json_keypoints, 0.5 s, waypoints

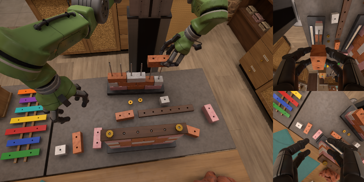R 563 -331 330, 0 0 -100, -70 71 0, 48, tips 18 -32 147, 18 32 146, -18 33 147, -18 -32 147. L 318 29 271, -1 -45 -89, 100 -1 0, 33, tips 19 24 146, 18 -25 145, -18 -25 146, -18 25 146. Base. Camera 752 -138 782, -48 5 -88, 5 100 2
{"right": {"points": [562.8, -331.1, 450.3, 586.7, -354.8, 330.2, 538.7, -306.6, 330.4], "thumb": [18.2, -32.3, 146.9], "index": [18.4, 31.8, 146.1], "middle": [-18.4, 32.8, 146.9], "ring": [-18.4, -32.2, 147.0]}, "left": {"points": [318.5, 83.2, 378.1, 344.4, 28.4, 271.2, 291.1, 29.2, 271.1], "thumb": [18.6, 24.0, 145.5], "index": [18.4, -25.2, 145.5], "middle": [-18.4, -24.5, 145.7], "ring": [-18.4, 24.8, 145.6]}, "base": [0.0, 0.0, 0.000]}

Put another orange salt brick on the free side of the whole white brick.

{"right": {"points": [562.7, -331.0, 450.4, 586.7, -354.9, 330.3, 538.6, -306.4, 330.4], "index": [18.4, 31.5, 146.1], "middle": [-18.4, 32.7, 147.0], "ring": [-18.4, -31.9, 146.5]}, "left": {"points": [319.7, 83.0, 318.4, 338.0, 27.4, 211.9, 299.5, 28.3, 211.8], "thumb": [18.5, -2.0, 134.5], "index": [18.4, 12.7, 126.2], "middle": [-18.4, 13.3, 126.4], "ring": [-18.4, -12.2, 127.6]}}
